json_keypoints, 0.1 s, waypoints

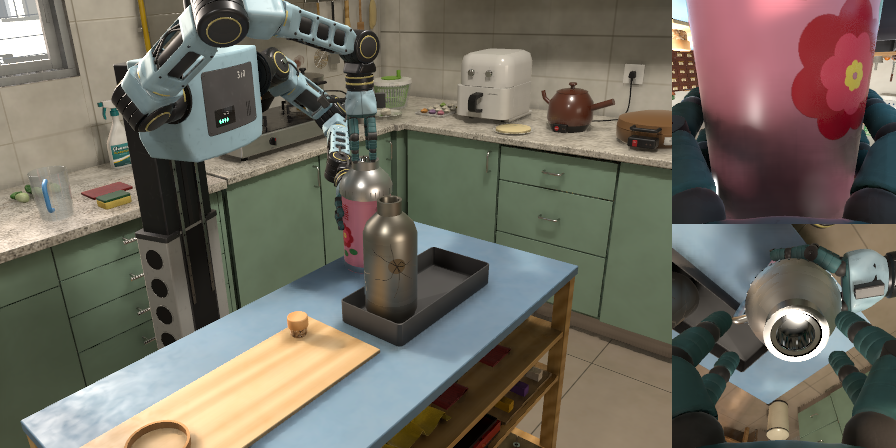R 445 17 283, 0 1 -100, -47 88 0, 78, tips 19 -47 131, 19 47 131, -19 47 131, -19 -47 131. L 442 32 123, 66 -71 -26, 73 68 0, 106, tips 18 61 131, 19 -62 131, -19 -64 130, -19 63 131. Base. Camera 968 -1138 627, -43 82 -38, 90 44 -5
{"right": {"points": [444.1, 16.0, 402.6, 467.6, -26.2, 282.5, 421.4, 59.7, 282.8], "thumb": [19.1, -47.2, 131.2], "index": [18.6, 46.6, 130.7], "middle": [-18.6, 46.9, 130.9], "ring": [-18.6, -47.3, 130.9]}, "left": {"points": [363.1, 117.1, 153.9, 488.2, 75.1, 123.1, 396.0, -10.8, 123.5], "thumb": [18.5, 60.6, 131.3], "index": [18.6, -61.6, 131.3], "middle": [-18.6, -64.3, 130.4], "ring": [-18.6, 62.6, 130.6]}, "base": [0.0, 0.0, 0.000]}

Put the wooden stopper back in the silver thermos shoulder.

{"right": {"points": [445.0, -99.8, 400.8, 468.5, -142.6, 280.7, 420.7, -56.8, 280.9], "thumb": [19.1, -47.0, 131.3], "index": [18.6, 47.0, 130.7], "middle": [-18.6, 47.8, 130.7]}, "left": {"points": [362.7, 116.7, 155.1, 482.5, 69.9, 124.1, 401.1, -6.1, 124.4], "thumb": [18.0, 27.6, 134.3], "index": [19.6, -23.7, 134.3], "middle": [-18.1, -17.0, 133.3], "ring": [-17.6, 28.7, 134.5]}}
